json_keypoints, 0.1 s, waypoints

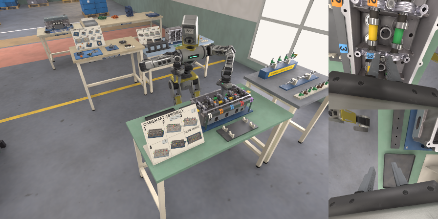R 327 -267 264, 0 0 -100, 94 35 0, 40. L 561 38 192, 0 0 -100, -100 0 0, 18. Base. Camera 1554 -848 1042, -73 27 -62, 37 93 -3
{"right": {"points": [327.4, -266.6, 383.6, 299.3, -277.6, 263.7, 355.3, -256.4, 263.6]}, "left": {"points": [560.8, 37.9, 311.7, 541.7, 38.1, 191.8, 579.5, 38.0, 191.7]}, "base": [0.0, 0.0, 0.000]}

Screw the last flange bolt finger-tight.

{"right": {"points": [327.9, -267.3, 383.7, 299.4, -277.5, 263.8, 355.5, -256.7, 263.6]}, "left": {"points": [561.3, 38.0, 311.8, 551.1, 38.3, 191.8, 571.1, 38.0, 191.8]}}
